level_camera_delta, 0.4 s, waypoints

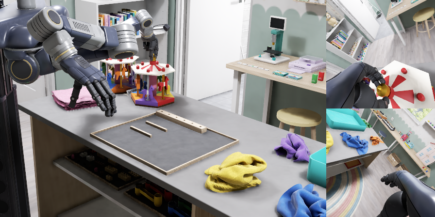R -175 430 1148, 1 100 0, 93 -2 -37, 96, tips 15 -12 123, 21 106 124, 4 106 125, -13 107 122, -28 104 102. L -39 588 2281, 0 100 0, -22 0 -98, 28, tips 15 -25 124, 23 -68 125, 6 -67 125, -10 -40 66, -21 -39 59. Base. Camera 816, 1 35 94, 100 -2 0

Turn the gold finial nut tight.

R500500500500500500500t500500500 L500500500499416501497t500501500i500500500m500508500r500500500l500500500 B500500500
